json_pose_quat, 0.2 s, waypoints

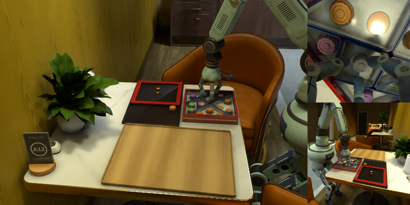R 367 -117 795, 0 0 -100, 71 70 0, 33, tips 0 -24 147, 21 12 147, -21 13 147. Base. Camera 216 1231 1538, 26 -82 -50, -96 -29 -2
{"arm": {"position": [0.367, -0.117, 0.795], "rotation": [0.002, -0.387, -0.922, 0.001], "gripper": 0.033, "thumb": [0.000, -0.024, 0.147], "index": [0.021, 0.012, 0.147], "middle": [-0.021, 0.013, 0.147]}, "base": [0.000, 0.000, 0.000]}

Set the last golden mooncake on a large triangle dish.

{"arm": {"position": [0.374, -0.113, 0.812], "rotation": [0.002, -0.391, -0.920, 0.001], "gripper": 0.032, "middle": [-0.021, 0.012, 0.147]}}
